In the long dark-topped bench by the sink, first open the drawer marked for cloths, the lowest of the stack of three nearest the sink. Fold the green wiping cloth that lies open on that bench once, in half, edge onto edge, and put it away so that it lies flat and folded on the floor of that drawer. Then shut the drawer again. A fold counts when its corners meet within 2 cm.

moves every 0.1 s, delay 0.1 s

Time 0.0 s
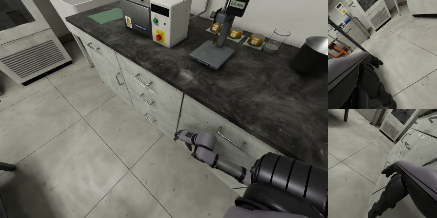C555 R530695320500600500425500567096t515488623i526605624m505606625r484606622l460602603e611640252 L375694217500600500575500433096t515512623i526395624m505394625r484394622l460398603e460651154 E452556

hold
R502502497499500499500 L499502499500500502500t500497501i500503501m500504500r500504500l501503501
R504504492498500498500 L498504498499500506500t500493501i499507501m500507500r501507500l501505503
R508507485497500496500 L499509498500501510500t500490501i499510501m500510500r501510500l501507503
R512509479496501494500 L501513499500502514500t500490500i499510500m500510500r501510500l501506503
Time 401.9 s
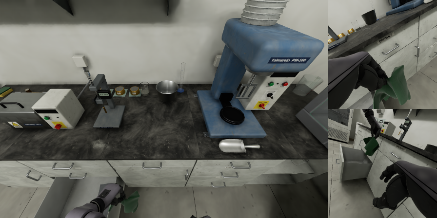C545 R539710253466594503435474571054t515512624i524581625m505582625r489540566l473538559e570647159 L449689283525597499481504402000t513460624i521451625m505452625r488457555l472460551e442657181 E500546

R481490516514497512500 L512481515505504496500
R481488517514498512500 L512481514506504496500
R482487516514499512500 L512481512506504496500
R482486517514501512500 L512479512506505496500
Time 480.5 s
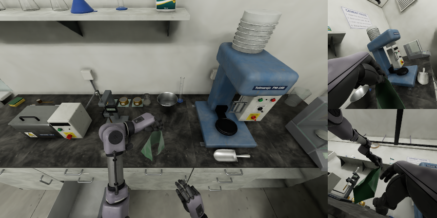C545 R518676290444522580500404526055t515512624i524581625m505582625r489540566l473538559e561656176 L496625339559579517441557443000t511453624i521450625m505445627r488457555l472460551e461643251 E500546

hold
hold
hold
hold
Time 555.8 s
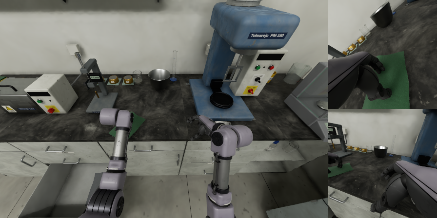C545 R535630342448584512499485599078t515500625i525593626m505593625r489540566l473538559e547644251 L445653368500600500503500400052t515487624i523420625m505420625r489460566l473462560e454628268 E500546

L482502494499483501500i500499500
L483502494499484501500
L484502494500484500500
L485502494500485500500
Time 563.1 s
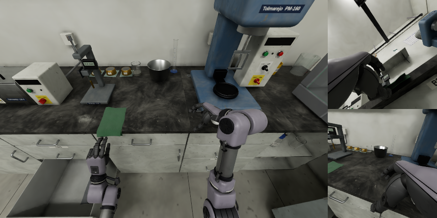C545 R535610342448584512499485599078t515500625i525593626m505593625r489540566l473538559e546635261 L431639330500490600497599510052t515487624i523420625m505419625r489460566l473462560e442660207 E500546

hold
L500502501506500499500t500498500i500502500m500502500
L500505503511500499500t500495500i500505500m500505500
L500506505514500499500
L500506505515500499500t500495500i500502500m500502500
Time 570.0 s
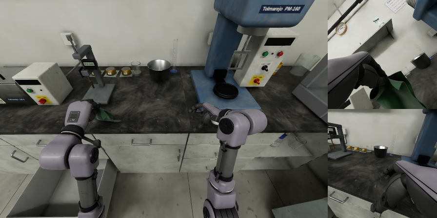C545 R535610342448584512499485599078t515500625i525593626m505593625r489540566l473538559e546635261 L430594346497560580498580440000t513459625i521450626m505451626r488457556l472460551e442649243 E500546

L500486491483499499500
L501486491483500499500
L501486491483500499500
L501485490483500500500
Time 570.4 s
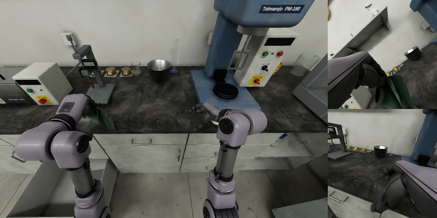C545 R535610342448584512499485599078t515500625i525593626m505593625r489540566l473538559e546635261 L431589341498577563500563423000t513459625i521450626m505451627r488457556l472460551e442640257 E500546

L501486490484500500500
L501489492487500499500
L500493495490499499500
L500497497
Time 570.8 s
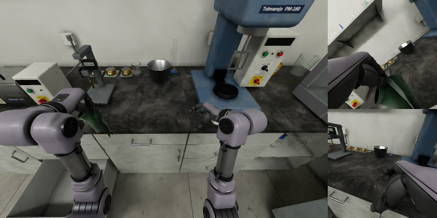C545 R535610342448584512499485599078t515500625i525593626m505593625r489540566l473538559e546635261 L431584337498589546500546411000t513459625i521450626m505451627r488457556l472460551e443629268 E500546

L500499499498500500500
hold
hold
hold
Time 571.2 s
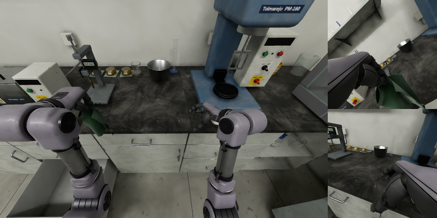C545 R535610342448584512499485599078t515500625i525593626m505593625r489540566l473538559e546635261 L431584337498590543501543410000t513459625i521449626m505450627r488457556l472460551e443626270 E500546

hold
hold
hold
hold
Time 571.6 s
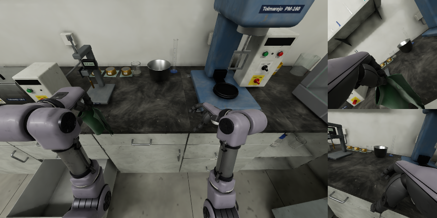C545 R535610342448584512499485599078t515500625i525593626m505593625r489540566l473538559e546635261 L431584337498590544501544410000t513459625i521449626m505450627r488457556l472460551e443626270 E500546

hold
hold
hold
hold
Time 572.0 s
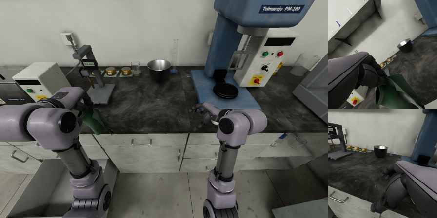C545 R535610342448584512499485599078t515500625i525593626m505593625r489540566l473538559e547635261 L431584337498590544501544410000t513459625i521449626m505450627r488457556l472460551e443626270 E500546

hold
hold
hold
hold
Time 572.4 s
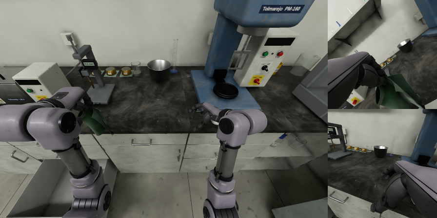C545 R535610342448584512499485599078t515500625i525593626m505593625r489540566l473538559e547635261 L431584337498590544501544410000t513459625i521449626m505450627r488457556l472460551e443626270 E500546

hold
hold
hold
hold
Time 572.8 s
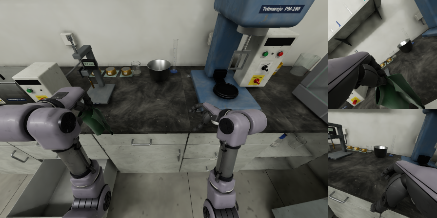C545 R535610342448584512499485599078t515500625i525593626m505593625r489540566l473538559e547635261 L431584337498590544501544410000t513459625i521449626m505450627r488457556l472460551e443626270 E500546

R507498492503500498500 L500500492501500500500
R515497484506501495500 L500502483502500501500
R523505473507501491500 L500509474502500501500
R526516466506501489500 L500517470
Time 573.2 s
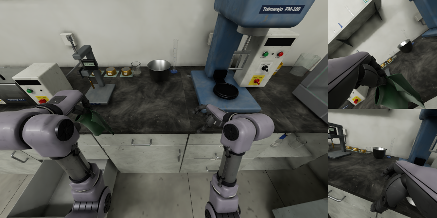C545 R539609338452586518499480598078t515500625i525593626m505593625r489540566l473538559e548637259 L431584332498589545500545411000t513459625i521449626m505450627r488457556l472460551e443628269 E500546

R526526464505501489500 L499525471
R522532467502502491500 L499530476498500500500
R519537470499502491500 L500533481497500501500
R517539471498502492500 L500534483496500501500
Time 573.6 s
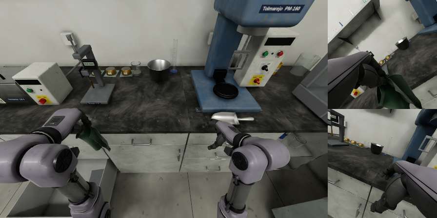C545 R549621324466591523498474597078t515500625i525593626m505593625r489540566l473538559e553647246 L431595321497589545500545411000t513459625i521449626m505450627r488457556l472460551e442638260 E500546

R515540472497501493500 L500534484495500500500
R513540471495501493500 L500535485494500500500
R512540471494501493500 L500535486494500500500
R511541471494501494500 L500536486493501500500
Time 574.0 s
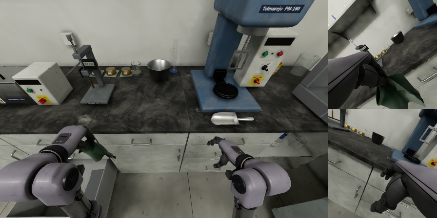C545 R556637312476595519498480598078t515500625i525593626m505593625r489540566l473538559e556655228 L431610314497592539500539408000t513459625i521449626m505450627r488457556l472460551e443647247 E500546

R510540470494501495500 L500535485493501500500
R509540469494501495500 L500534484493500500500
R509540467493500495500 L500535484493500500500i498524487
R509538467492500495500 L500534484493500500500
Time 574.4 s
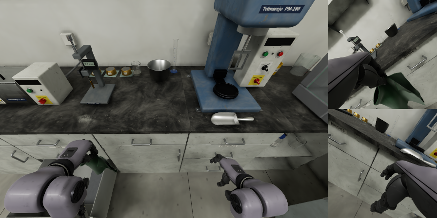C545 R560653300483598512498487599078t515500625i525593626m505593625r489540566l473538559e558659209 L431623308497595531499531405000t513459625i521449626m505450627r488457556l472460551e442654233 E500546

R508536467492500495500 L500533484492500500500
R506536466492500496500 L500533483492500500500
R506536463492500496500 L500534482492500500500
R506535462491500496500 L501533481492500500500
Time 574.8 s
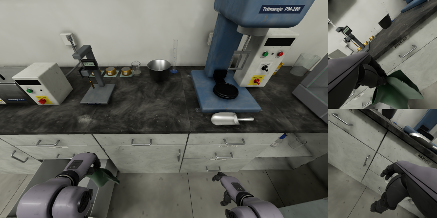C545 R564670284490599500497500600078t515500625i525593626m505593625r489540566l473538559e559659191 L430639300497598519499519402000t513458625i521449626m505450627r488457556l472460551e441658220 E500546

R506534461491500496500 L501533480492500500500
R505532462491500497500 L500531480492500500500
R504531460491500497500 L500531479492500500500
R503530458491500497500 L500531478492500500500
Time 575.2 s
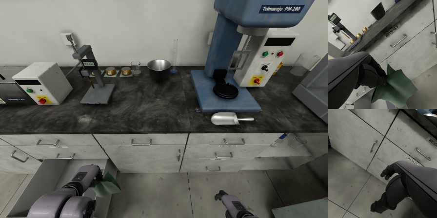C545 R566684267495599487497513599078t515500625i525593626m505593625r489540566l473538559e559655174 L431652291497600508499508400000t513458625i521449626m505450627r488457556l472460551e442660207 E500546

R503528457491501498500 L500530477492500500500
R503527457490501498500 L500529476491500500500
R502526457490500498500 L501528476491500500500
R501525457491500498500 L501527475492500500500
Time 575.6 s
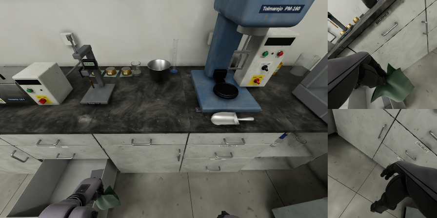C545 R568696248498596474499526596078t515500625i525593626m505593625r489540566l473538559e558649160 L431665281497600496499495400000t513458625i521449626m505450627r488457556l472460551e442659194 E500546

R501523456490500499500 L500526474492500500500
R500521455490501499500 L500526473491500500500
R500516463492501499500 L500521478493500500500
R499512473494501499500 L500514485495500500500
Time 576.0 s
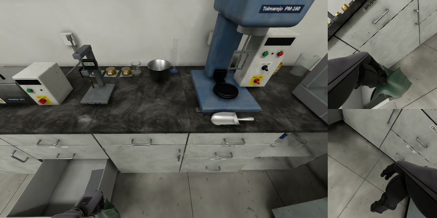C545 R568705229499592461500539592078t515500625i525593626m505593625r489540566l473538559e556642149 L431676270497599484499484401000t513458625i521449626m505450627r488457556l472460551e443658183 E500546

R499506487 L500507493
L500502498
hold
hold
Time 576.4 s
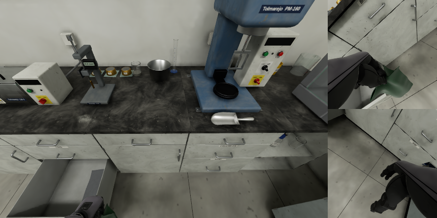C545 R567707224499590457501543590078t515500625i525593626m505593625r489540566l473538559e555639145 L431679266497598481499481402000t513458625i521449626m505450627r488457556l472460551e443656178 E500546

R500500500
hold
hold
hold
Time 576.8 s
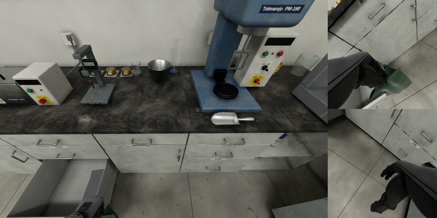C545 R567707224499590457501543590078t515500625i525593626m505593625r489540566l473538559e555639145 L431679266497598481499481402000t513458625i521449626m505450627r488457556l472460551e443656179 E500546

hold
hold
hold
hold
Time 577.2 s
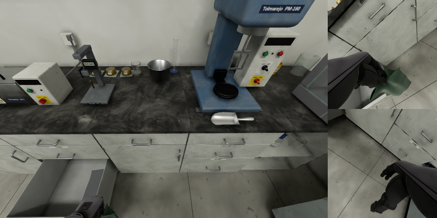C545 R567707224499590457501543590078t515500625i525593626m505593625r489540566l473538559e555639145 L431679266497598481499481402000t513458625i521449626m505450627r488457556l472460551e443656179 E500546

hold
hold
hold
hold
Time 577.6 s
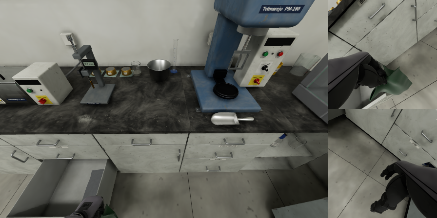C545 R567707224499590457501543590078t515500625i525593626m505593625r489540566l473538559e555639145 L431679266497598481499481402000t513458625i521449626m505450627r488457556l472460551e443656179 E500546

hold
hold
hold
hold
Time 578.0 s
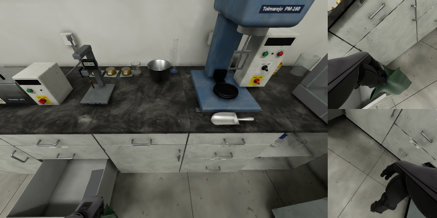C545 R567707224499590457501543590078t515500625i525593626m505593625r489540566l473538559e555639145 L431679266497598481499481402000t513458625i521449626m505450627r488457556l472460551e443656179 E500546

hold
hold
hold
hold
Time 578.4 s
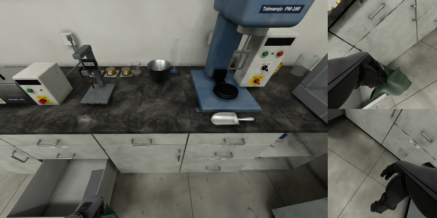C545 R567707224499590457501543590078t515500625i525593626m505593625r489540566l473538559e555639145 L431679266497598481499481402000t513458625i521449626m505450627r488457556l472460551e443656179 E500546

B501502500
B503507500
B505514500
B508522500
